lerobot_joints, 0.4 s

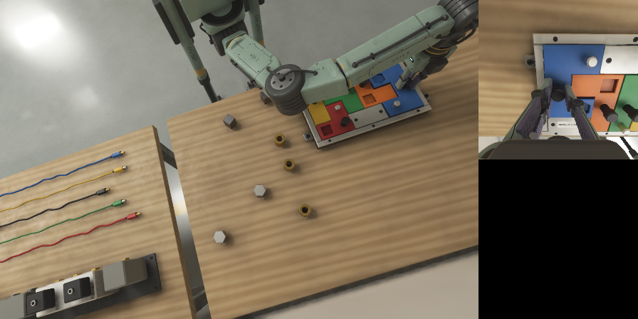R joints -2 106 -77 81 104 -105 93, 621 391 56, 0 0 -100, -11 -99 0, 21. Torso joints 522. Base. Camera 875 -111 769, -33 -3 -94, 38 91 -16
{"j1.pos": -2.4, "j2.pos": 106.2, "j3.pos": -76.8, "j4.pos": 80.6, "j5.pos": 104.4, "j6.pos": -105.3, "j7.pos": 92.8, "grip.pos": 17, "t1.pos": 522.3, "forward.pos": 0.0, "left.pos": 0.0, "turn_left.pos": 0.0}

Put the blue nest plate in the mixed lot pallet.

{"j1.pos": -2.2, "j2.pos": 105.7, "j3.pos": -77.0, "j4.pos": 81.0, "j5.pos": 104.0, "j6.pos": -105.0, "j7.pos": 92.9, "grip.pos": 0, "t1.pos": 522.4, "forward.pos": 0.0, "left.pos": 0.0, "turn_left.pos": 0.0}
